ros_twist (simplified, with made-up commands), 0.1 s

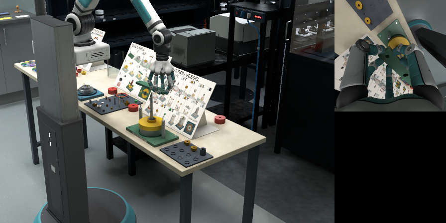R 210 -477 1113, 0 0 -100, 1 100 0, 49, tips 0 -32 144, 22 -8 145, 22 24 145, -22 23 145, -22 -9 145. Base. Camera -1011 -2031 1855, 58 72 -40, 78 -63 1

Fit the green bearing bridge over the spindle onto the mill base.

twist: {linear: {x: 0.005, y: 0.004, z: -0.021}, angular: {x: 0.00, y: 0.00, z: 0.00}}
gripper: {position: 0.033}
thumb: {thumb_x: 0.000, thumb_y: 0.000, thumb_z: 0.000}
index: {index_x: 0.000, index_y: 0.000, index_z: 0.000}
middle: {middle_x: 0.000, middle_y: 0.000, middle_z: 0.000}
ring: {ring_x: 0.000, ring_y: 0.000, ring_z: 0.000}
little: {little_x: 0.000, little_y: 0.000, little_z: 0.000}
cmd_vel: {linear: {x: 0.000, y: 0.000}, angular: {z: 0.00}}
